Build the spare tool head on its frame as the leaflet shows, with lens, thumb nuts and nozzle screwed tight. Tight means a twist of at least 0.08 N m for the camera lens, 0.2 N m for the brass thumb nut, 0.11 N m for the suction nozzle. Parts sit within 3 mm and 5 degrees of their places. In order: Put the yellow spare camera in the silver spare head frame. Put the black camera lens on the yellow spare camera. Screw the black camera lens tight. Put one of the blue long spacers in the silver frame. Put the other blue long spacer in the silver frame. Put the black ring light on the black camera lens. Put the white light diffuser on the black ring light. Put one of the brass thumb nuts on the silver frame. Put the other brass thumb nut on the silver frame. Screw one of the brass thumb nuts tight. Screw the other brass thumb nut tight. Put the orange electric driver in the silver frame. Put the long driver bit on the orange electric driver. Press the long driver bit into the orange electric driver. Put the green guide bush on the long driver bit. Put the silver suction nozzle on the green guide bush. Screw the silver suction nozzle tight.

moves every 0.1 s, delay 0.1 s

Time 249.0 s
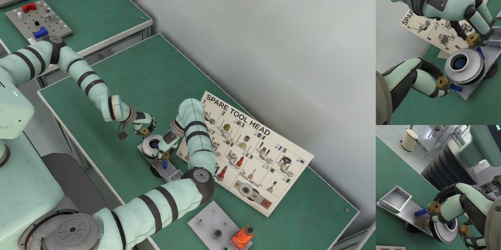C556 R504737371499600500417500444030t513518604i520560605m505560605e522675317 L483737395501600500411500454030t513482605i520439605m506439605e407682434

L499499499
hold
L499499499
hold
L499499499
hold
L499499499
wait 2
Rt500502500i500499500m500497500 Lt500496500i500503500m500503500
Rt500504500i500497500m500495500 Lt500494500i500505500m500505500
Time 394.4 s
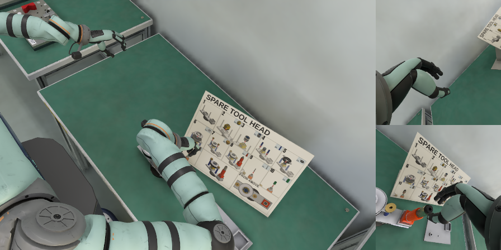C556 R516708357500600500593500537034t512516604i520563605m505563605e527658280 L457690447543589511421544457034t513484605i520438606m505438605e346655427

R500499498
R500498498
R500493498500500499500
R502488498501499498500
R506487495503496495500
R511488492505494491500
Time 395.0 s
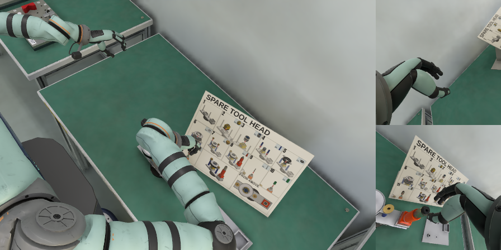C556 R517705356502600501592498539034t512516604i520563605m505563605e528657280 L457690447543589511421544457034t513484605i520438606m505438605e346655427

R515494489507492488500
R517500487508490487500
R519503486509490488500e500492468
R520506486510490489500
R523510485510488490500
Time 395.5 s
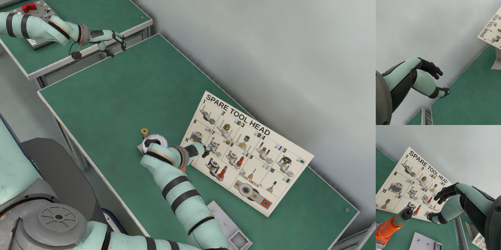C556 R527704351522596518582472551034t512516604i520563605m505563605e529654266 L457690446543589511421544457034t513484605i520438606m505438605e346655427

R526513483509486492500
R530516481508484494500
R532518481507484497500e494486472
R529518483504485500500e495490480
R524516486502487502500e496495487
